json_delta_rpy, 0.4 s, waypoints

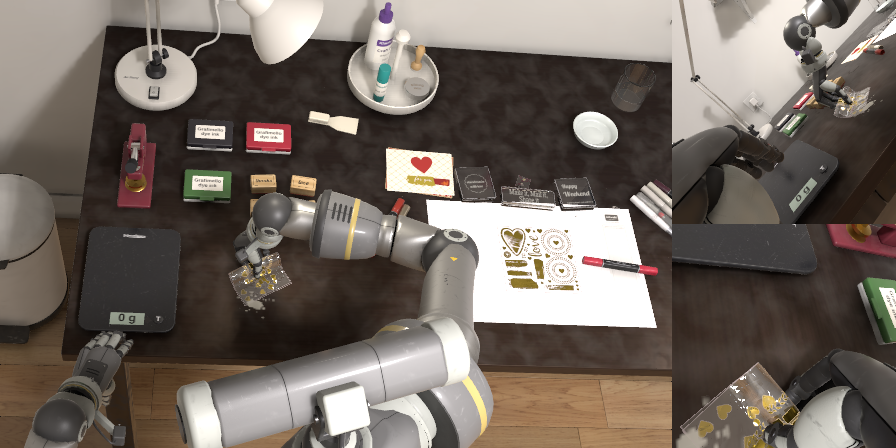R 606 -304 774, -41 4 -91, 91 -8 -41, 0, tips 13 35 104, 18 46 106, 4 46 105, -11 42 103, -23 43 92. L 580 41 883, 18 -33 -93, -44 82 -37, 81, tips 13 10 103, 18 -89 104, 3 -89 105, -11 -90 102, -24 -88 86. Camera -20 426 2360, 31 -48 -82, -72 -68 12

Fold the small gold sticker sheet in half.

{"right": {"position": {"x": 0.4, "y": -1.1, "z": -5.8}, "rotation": {"roll": -1.8, "pitch": -16.8, "yaw": 0.3}, "grip": 0.06, "thumb": {"thumb_x": -0.9, "thumb_y": -5.5, "thumb_z": 1.1}, "index": {"index_x": 0.1, "index_y": 3.0, "index_z": 0.0}, "middle": {"middle_x": 0.0, "middle_y": 3.0, "middle_z": 1.0}, "ring": {"ring_x": 0.0, "ring_y": 7.3, "ring_z": 0.1}, "little": {"little_x": 0.0, "little_y": 8.2, "little_z": 0.0}}, "left": {"position": {"x": -0.4, "y": -0.1, "z": 0.3}}}
